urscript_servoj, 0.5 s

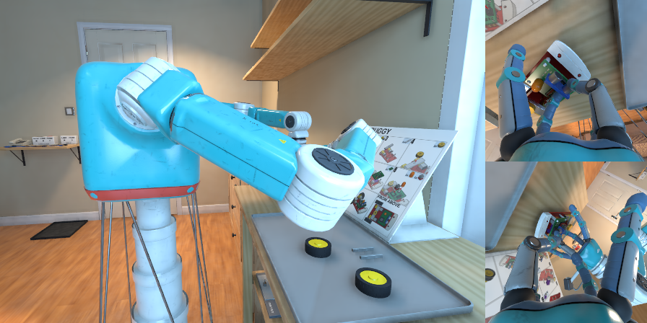R joints 46 46 -39 96 111 -66 -42, 455 -102 947, -10 84 -53, 22 53 82, 27, tips 0 -20 123, 94 0 111, 0 21 123, -95 0 110. L joints 84 19 -76 76 -96 84 -5, 475 4 881, 1 -1 -100, 22 -98 1, 11, tips 0 11 122, 76 0 122, 0 -13 123, -76 0 122. Torso joints 430. Base. Camera 63 -761 1111, 27 95 -17, 96 -27 -1
servoj([0.7992, 0.8086, -0.6720, 1.6795, 1.9340, -1.1521, -0.7267]) # right
rq_move(199) # right
set_thumb([0.000, -0.020, 0.123]) # right
set_index([0.094, 0.000, 0.111]) # right
set_middle([0.000, 0.021, 0.123]) # right
set_ring([-0.095, 0.000, 0.110]) # right
servoj([1.4637, 0.3379, -1.3285, 1.3212, -1.6782, 1.4695, -0.0864]) # left
rq_move(233) # left
set_thumb([0.000, 0.011, 0.122]) # left
set_index([0.076, 0.000, 0.122]) # left
set_middle([0.000, -0.013, 0.123]) # left
set_ring([-0.076, 0.000, 0.122]) # left
set_torso([0.430])
set_base([0.000, 0.000, 0.0000])

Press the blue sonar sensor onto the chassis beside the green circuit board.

servoj([0.7988, 0.8078, -0.6724, 1.6778, 1.9338, -1.1521, -0.7284]) # right
rq_move(200) # right
set_thumb([0.000, -0.019, 0.123]) # right
set_index([0.097, 0.000, 0.107]) # right
set_ring([-0.097, 0.000, 0.108]) # right
servoj([1.4581, 0.3346, -1.3328, 1.3165, -1.6828, 1.4637, -0.0883]) # left
rq_move(255) # left
set_thumb([0.000, -0.011, 0.107]) # left
set_index([0.075, 0.000, 0.122]) # left
set_middle([0.000, 0.018, 0.100]) # left
set_base([0.000, 0.000, 0.0004])
